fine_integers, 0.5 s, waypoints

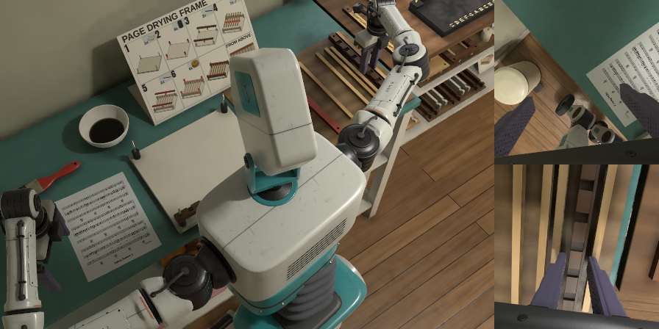R 375 -714 35, 1 0 -100, -14 -99 0, 32. L 353 405 213, 0 0 -100, 77 -64 0, 128. Base. Camera -356 416 1438, 42 -35 -84, -66 -75 -2
37481,-71425,3540,-31338,2204,-97,3162,35298,40546,21345,28416,13362,5,12800,0,0,0

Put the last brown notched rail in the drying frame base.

37488,-71433,5349,-31337,2204,-102,1162,35304,40543,21346,28416,13360,6,12800,0,2,2
